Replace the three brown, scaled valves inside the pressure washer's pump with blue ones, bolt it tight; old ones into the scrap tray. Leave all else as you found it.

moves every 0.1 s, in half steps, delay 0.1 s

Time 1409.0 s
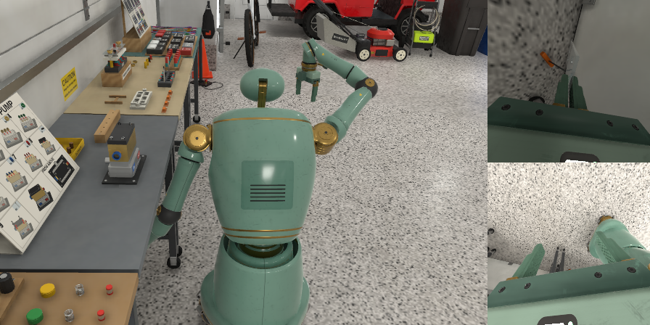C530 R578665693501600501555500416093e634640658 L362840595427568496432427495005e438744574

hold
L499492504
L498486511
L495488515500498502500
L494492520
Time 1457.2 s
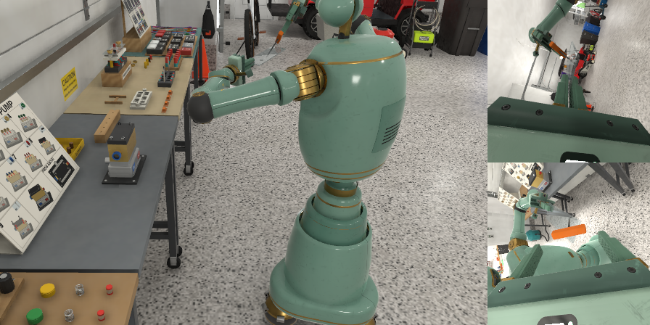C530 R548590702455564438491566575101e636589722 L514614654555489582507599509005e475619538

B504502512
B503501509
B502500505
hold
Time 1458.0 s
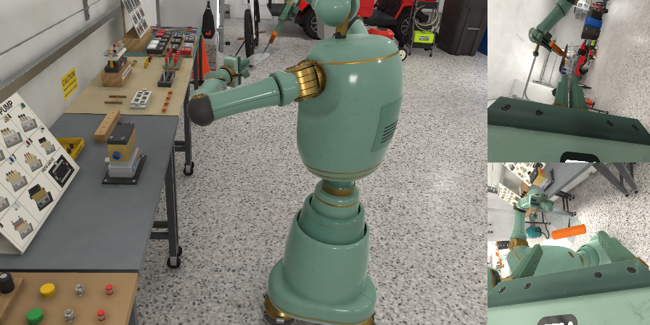C530 R541590701457564436487566574101e627589724 L509614651552489585506599509005e475619533

B503501508
B503501509
B504501511
B504502512
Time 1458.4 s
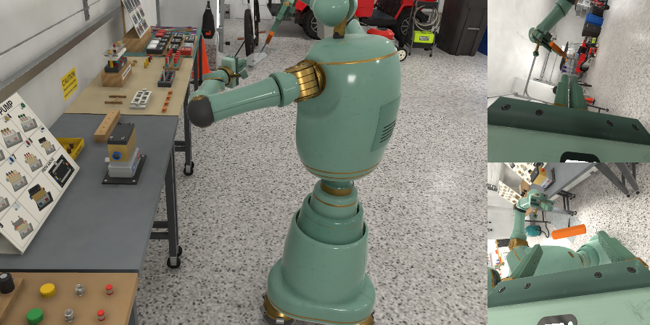C530 R537590700459564435486566574101e623589725 L506614649550489586506599510005e475619530

B504502513
B505502514
B505502515
B505502516
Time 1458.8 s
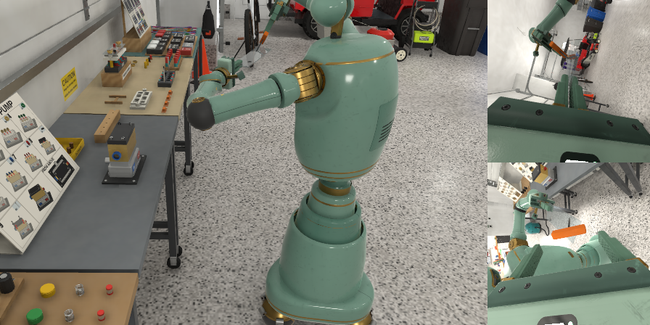C530 R530590697462564434482566573101e615589727 L502614645546489588506599510005e476619526

B506502517
B506502517
B506502517
B506502517
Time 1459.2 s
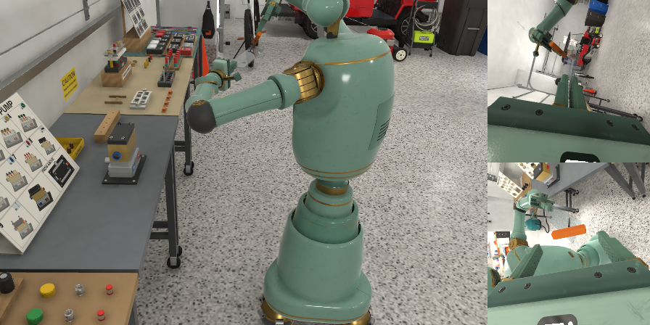C530 R522590694465564432479566572101e606589728 L496614641542489590505599510005e477619520

B506502517
B506502517
B506502517
B505502516
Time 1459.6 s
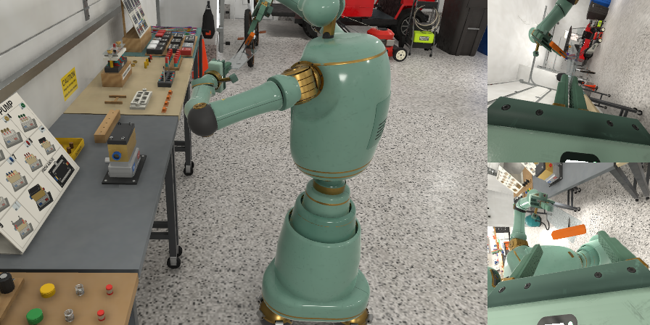C530 R514590691469564430475566571101e596589729 L491614636537489592505599510005e478619515

B505502516
B505502515
B505502513
B504502512
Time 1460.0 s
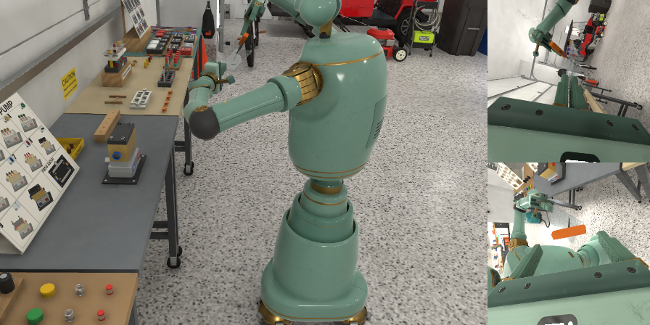C530 R507590687472564429472566570101e587589729 L487614632532489594504599511005e479619510

B503502511
B503501510
B503501508
B503501507
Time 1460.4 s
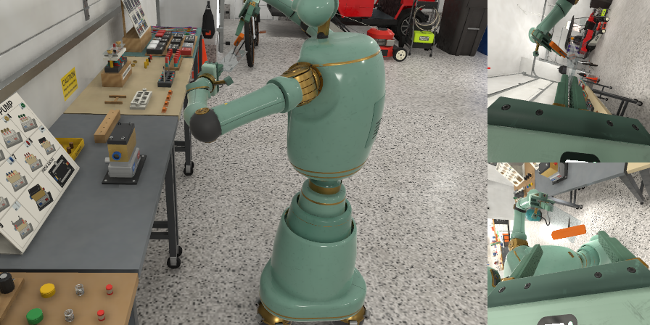C530 R503590685474564428469565569101e580589729 L484614628529489595504599511005e480619506

B502500505
B501500503
hold
B500500501
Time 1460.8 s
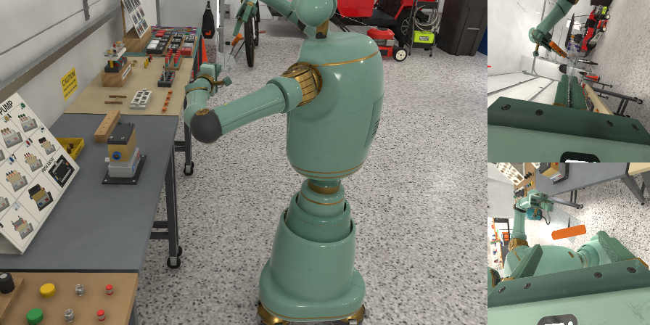C530 R501590684475564427468566569101e577589729 L483614627528489595504599511005e481619504

hold
B500500501
B501501502
B501501503
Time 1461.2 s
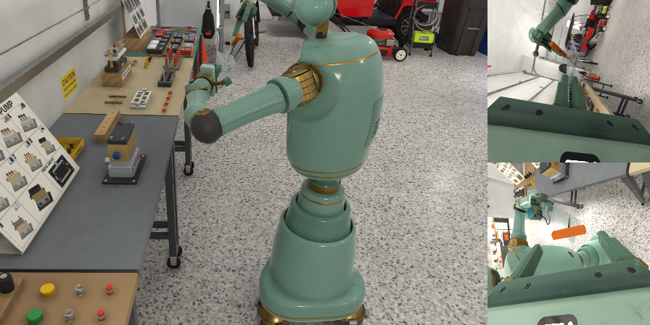C530 R500590684476564427468566569101e577589729 L483614627528489595504599511005e481619504

B501500503
B501500503
B501501504
B502501505
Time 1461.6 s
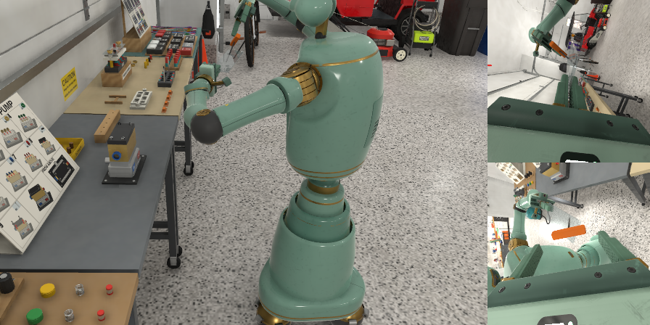C530 R499590683476564427468566568101e575589729 L482614626527489596503599511005e481619503

B502500505
B502500505
B502501506
B502501507
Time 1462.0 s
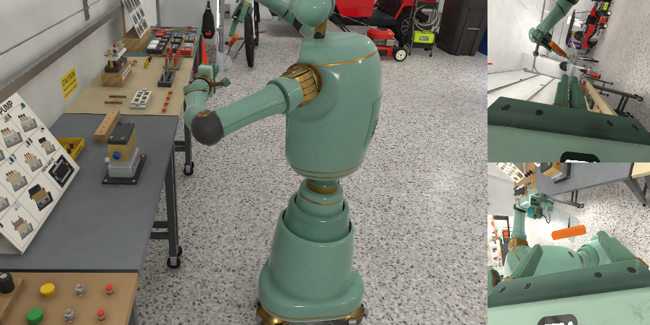C530 R496590682477564427466566568101e572589729 L480614625525489596503599511005e482619502

B502501507
B503501507
B503501507
B502501508
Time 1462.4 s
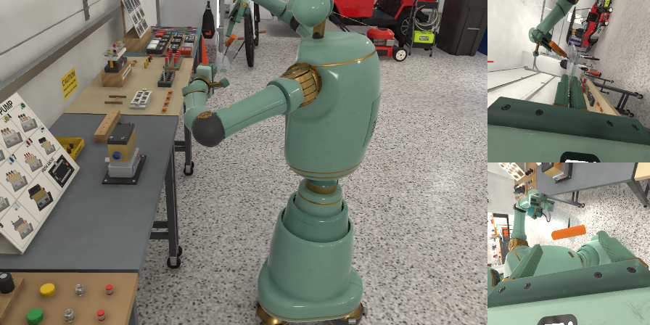C530 R493590679479564426465566567101e568589729 L478614622523489597503599511005e483619499

B503501508
B503501508
B503501509
B503501509
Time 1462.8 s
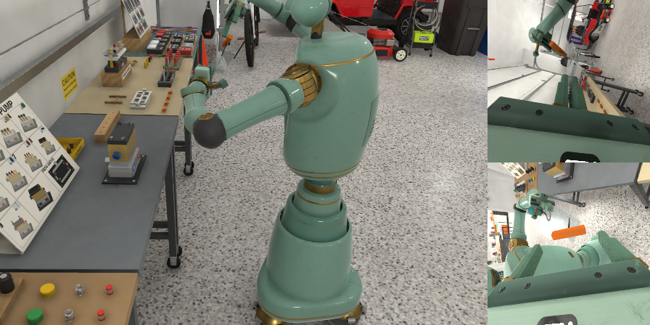C530 R490590677481564426463566566101e564589728 L476614619521489597503599511005e484619497

B503501509
B503501509
B503501509
B503501508
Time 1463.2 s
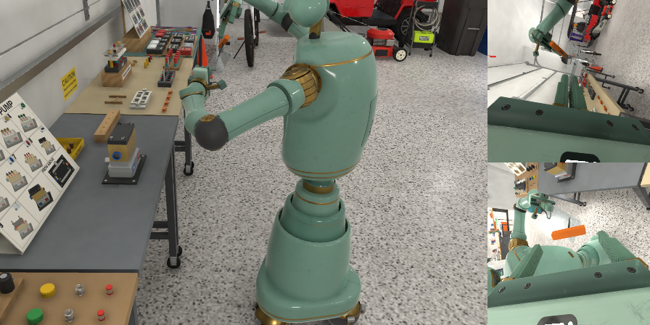C530 R486590674483564425462566565101e558589728 L474614616518489598502599511005e485619494

B503501508
B503502509
B503502509
B503501508
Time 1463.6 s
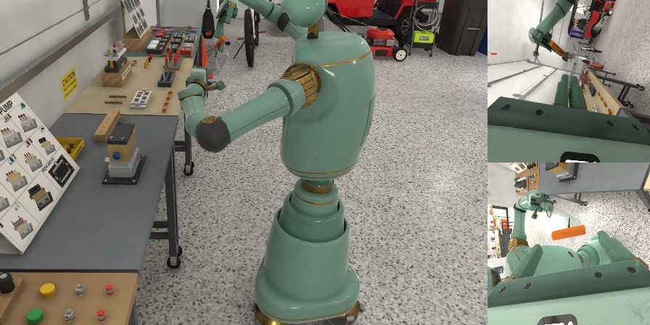C530 R482590672485564425460566564101e553589727 L472614613515489598502599511005e486619491

B503501508
B502501508
B502501508
B503501507
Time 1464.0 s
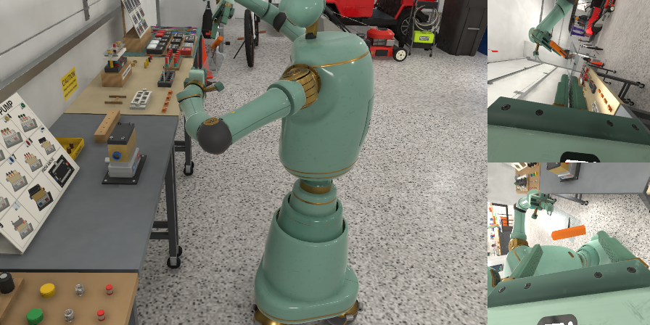C530 R479590669487564424458566563101e549589726 L470614611513489598502599511005e488619489

B503501507
B502500507
B502500506
B502501505
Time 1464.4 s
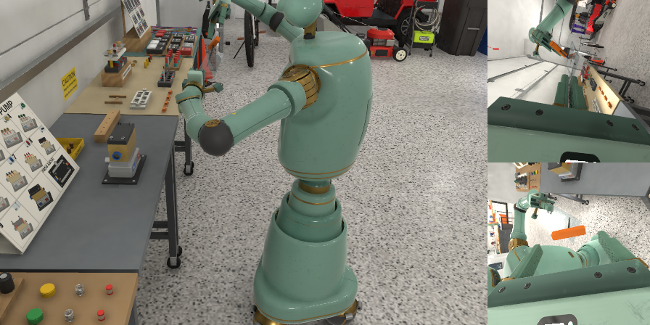C530 R476590667489564424457566562101e545589725 L469614608511489599502599511005e489619487

B501501505
B501501505
B502500504
B502500503
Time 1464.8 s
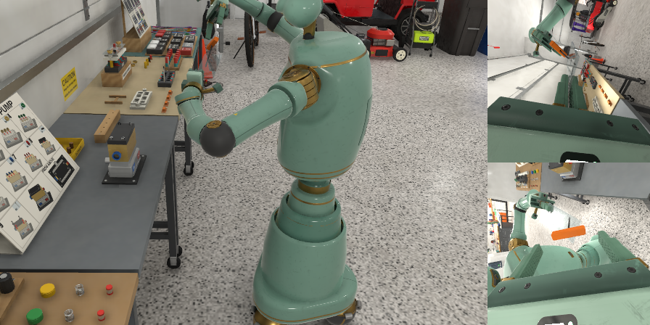C530 R475590665490564424456565561101e542589724 L468614606509489599501599511005e490619485

B501501503
B500501502
B500500502
hold
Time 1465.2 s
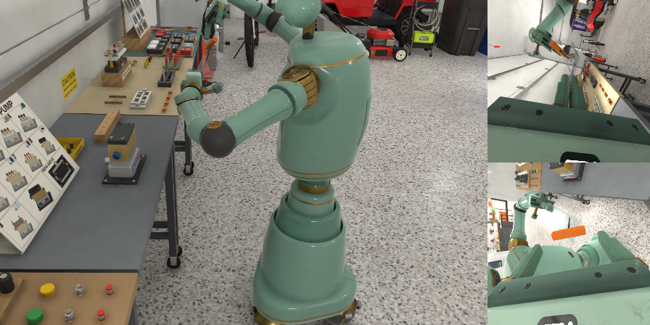C530 R474590664490564424456565561101e540589724 L467614605509489599501599511005e490619484

hold
B501500501
B502501504
B503501508
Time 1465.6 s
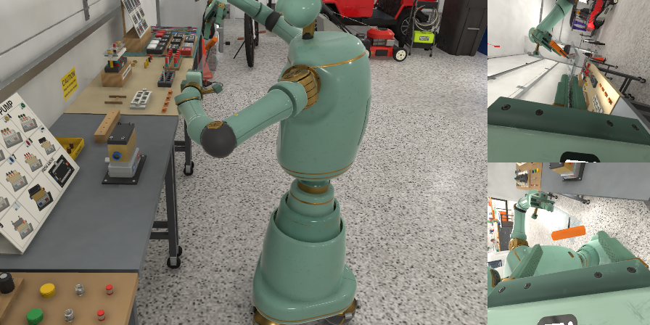C530 R473590664491564424455566561101e539589724 L467614605508489599501599511005e490619484

B504501512
B505502515
B506502517
B506503519
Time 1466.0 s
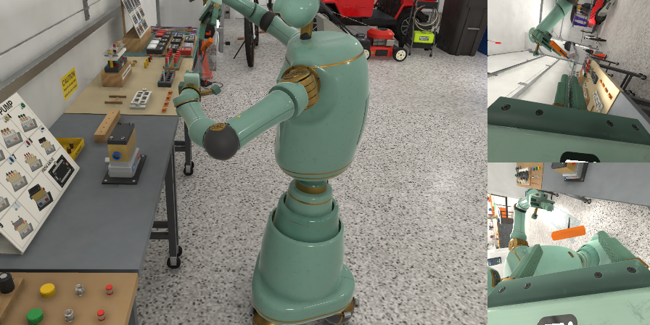C530 R468590660493564424453566559101e533589722 L465614600504489599501599511005e492619481

B507503521
B507503521
B507503521
B507502519
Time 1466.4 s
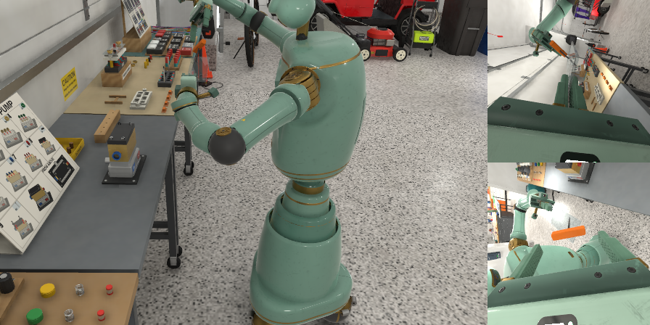C530 R461590652498564423449566556101e522589719 L461614593498489599500599511005e496619475

B506502517
B505502515
B504501512
B502501508
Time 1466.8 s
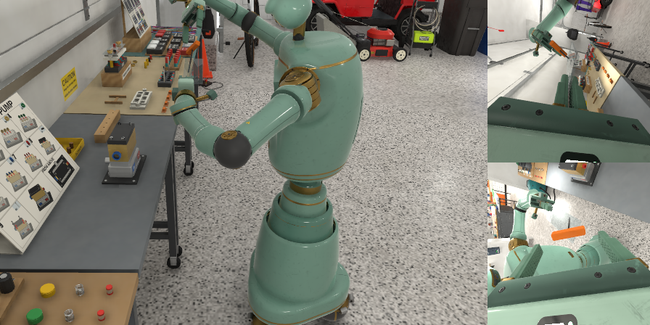C530 R456590645502564423447566553101e512589715 L459614586493489599500599511005e499619471

hold
B501500501
B501500502
B501501504
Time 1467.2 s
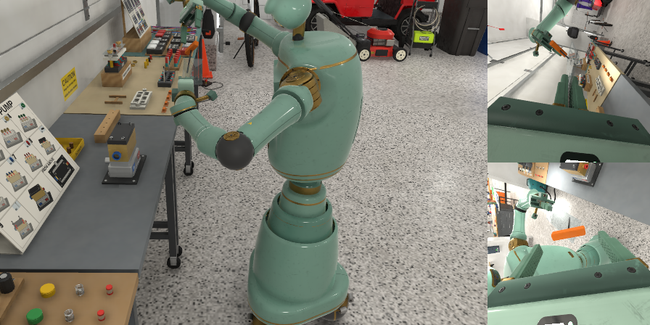C530 R455590644503564423446565553101e510589714 L458614585492489599499599511005e501619470

B502501505
B502501506
B503501508
B504501510
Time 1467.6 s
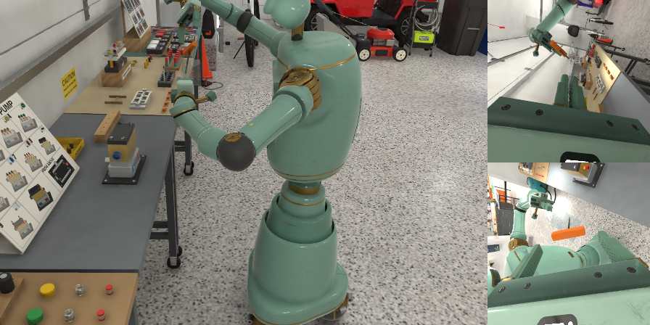C530 R453590642504564423445566552101e507589713 L457614583490489599499599511005e502619468

B504501511
B504502512
B504502514
B505502515
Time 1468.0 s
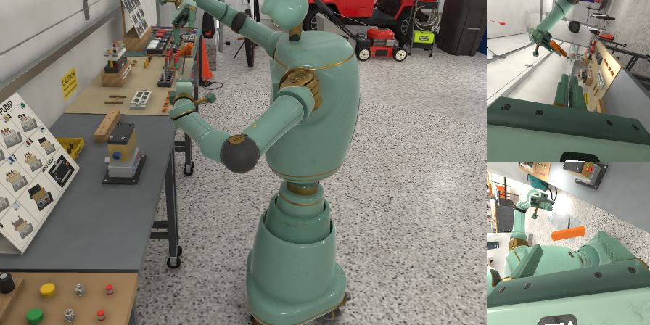C530 R449590637507564424443566550101e501589710 L456614578487489598499599511005e504619465

B505502515
B505502516
B506502517
B506502517
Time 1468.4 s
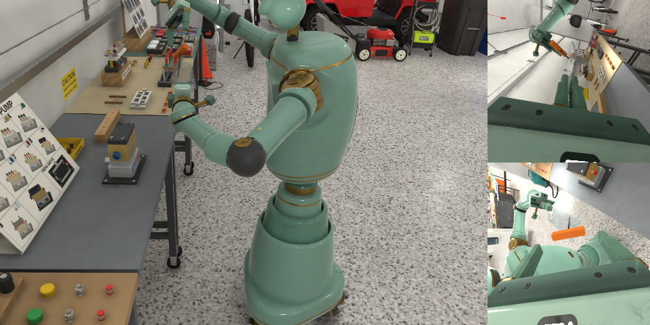C530 R445590630511564424441566547101e494589706 L454614572482489598498599511005e508619462

B506502517
B506502518
B506502518
B506502517
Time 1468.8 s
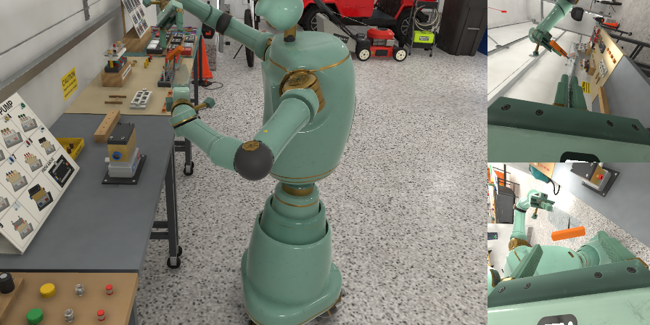C530 R440590623515564425438566544101e485589701 L453614565477489597498599511005e512619458

B506502516
B505502516
B505502515
B505502514
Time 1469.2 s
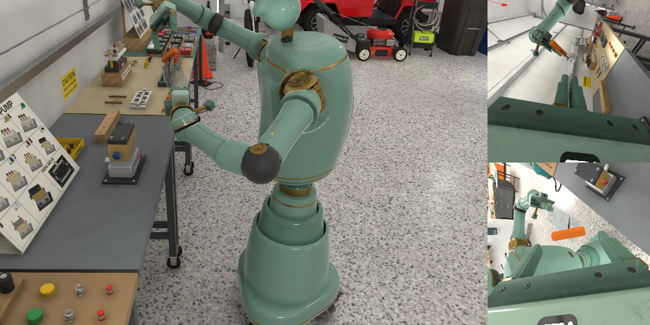C530 R436590615519564426436566541101e477589696 L451614558472489595497599511005e516619454

B504502513
B504502512
B504502511
B503501509
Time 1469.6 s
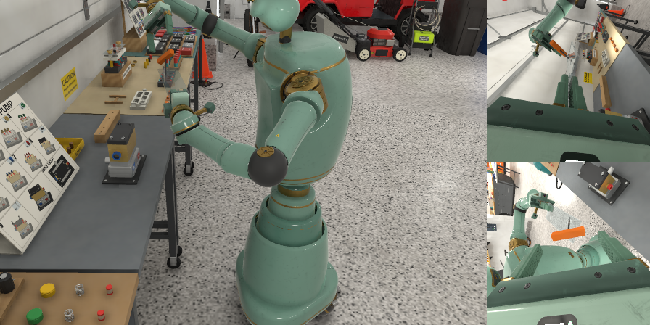C530 R433590609522564426435566538101e470589691 L451614553468489594497599511005e520619451

B503501508
B502501506
B501500504
B501500503
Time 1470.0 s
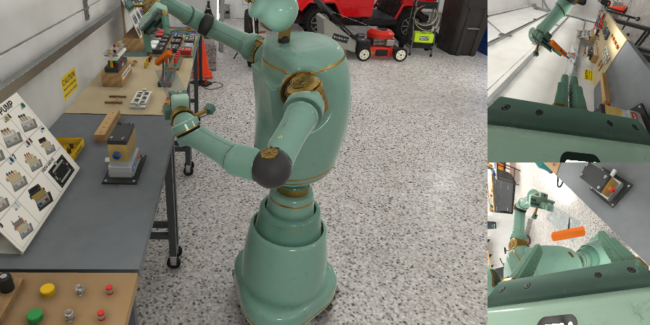C530 R431590606523564427434566537101e467589688 L451614550466489593497599511005e522619450

hold
B500500501
B501500502
B501501503
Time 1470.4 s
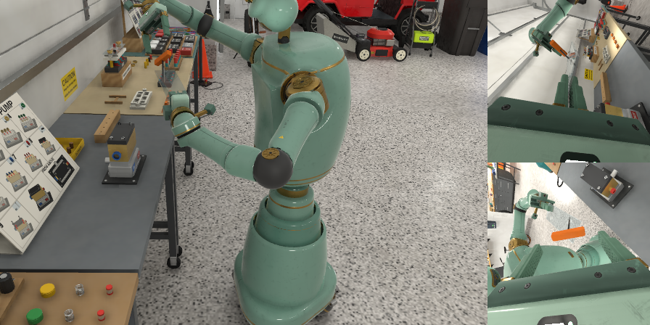C530 R431590605524564427434566536101e466589688 L451614549466489593496599511005e522619450

B501501504
B502501505
B502501507
B502501507
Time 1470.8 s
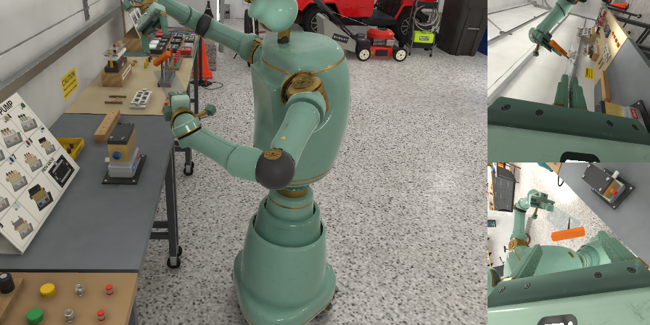C530 R430590603525564427433566535101e464589686 L451614547464489593496599511005e524619449

B503501508
B503501508
B503501508
B503501508
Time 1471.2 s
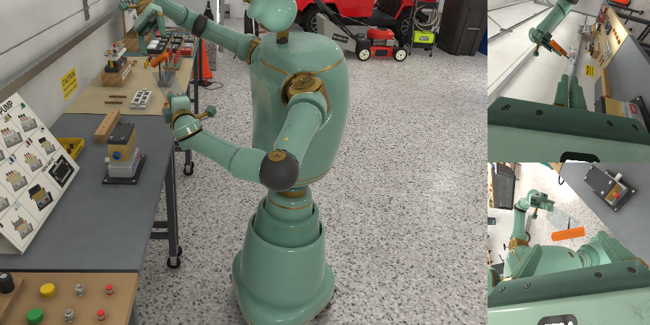C530 R429590599526564428432566534101e461589683 L450614544462489592496599511005e526619447

B503501508
B502501507
B502500506
B502500505
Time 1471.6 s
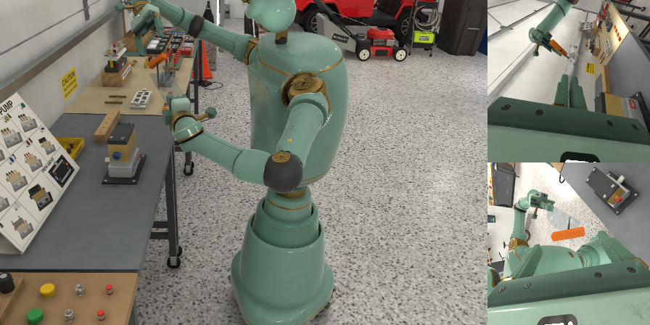C530 R427590596528564429432566532101e457589680 L450614541460489591496599511005e528619446

B501501504
B501501503
hold
hold
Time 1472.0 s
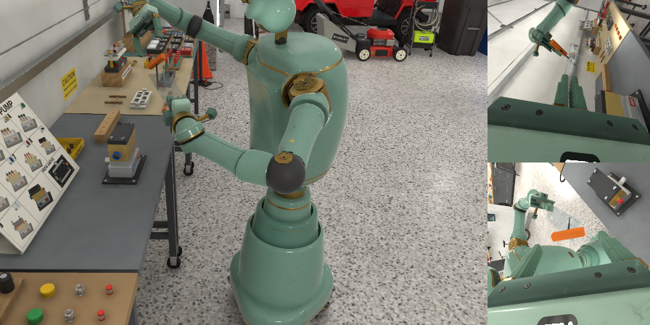C530 R427590594529564429431565531101e455589678 L450614539459489591496599511005e529619445

hold
hold
hold
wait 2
L502498500500500500500
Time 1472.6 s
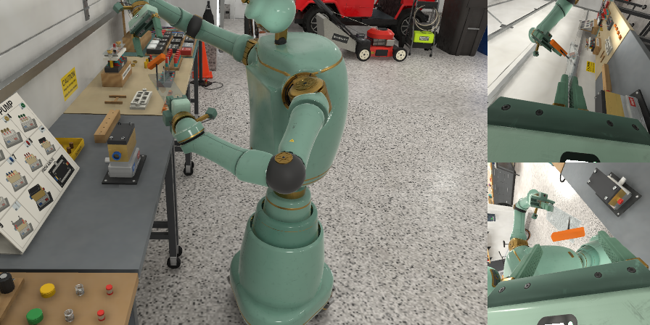C530 R427590594529564429431566531101e455589678 L450614540459489591496599511005e529619445

B501500500
B502500500
B503499500
B504499500
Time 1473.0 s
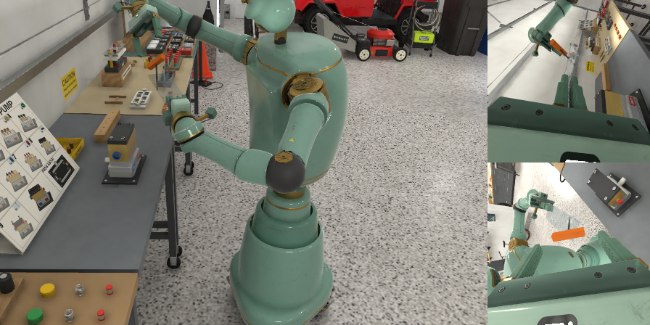C530 R426590594529564429431566531101e455589678 L450614539459489591496599510005e529619445

B506499499
B507499499
B508499500
B509499500
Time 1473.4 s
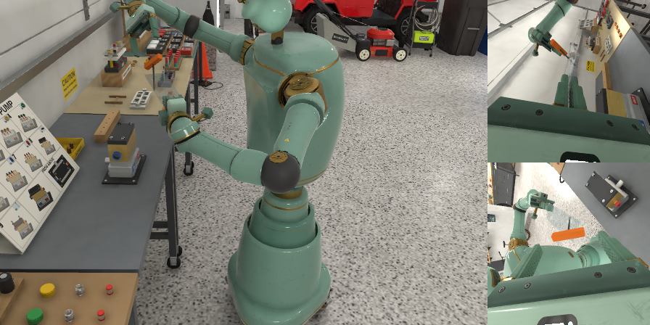C530 R424590594529564429431566532101e453589678 L447614539459489591496599510005e526619445

B510499499
B511499499
B512498499
B513498499
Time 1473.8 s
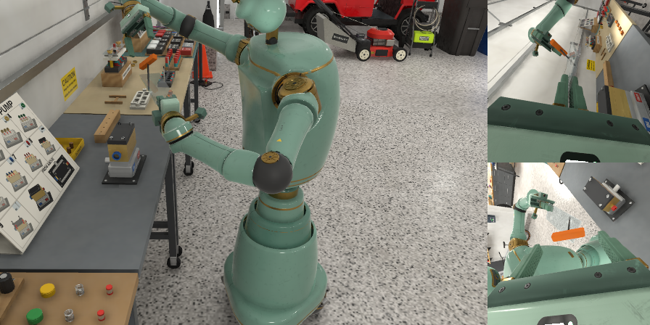C530 R419590593528564429431566532101e448589678 L442614539459489591496599510005e522619444

L500498502 B513498499
B514498499
B515498499
B515498499
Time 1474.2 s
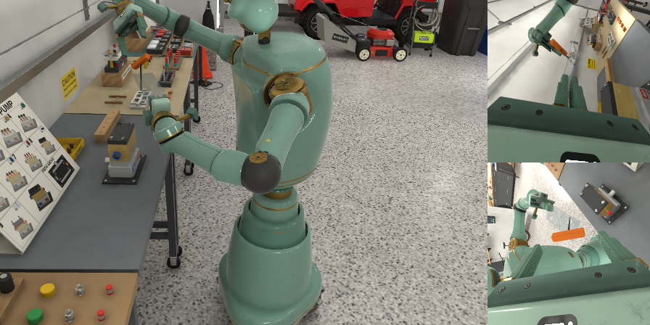C530 R413590593528564429431565532101e443589677 L436614538460489591496599510005e515619443

B516498499
B516498499
B516498499
B517497498
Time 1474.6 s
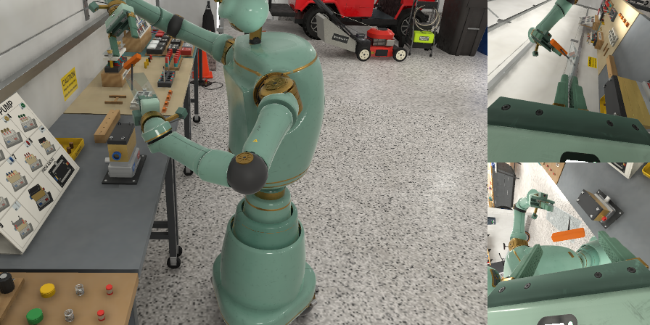C530 R406590592528564429432566532101e436589677 L429614538460489591496599510005e508619443

B517497498
B517498499
B516498499
B516498499
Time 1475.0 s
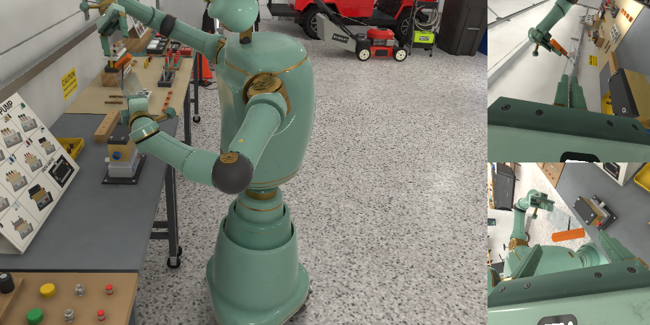C530 R399590592528564428432566532101e429589676 L421614537460489591496599510005e500619442

B516498499
B516498499
B515498499
B514498499
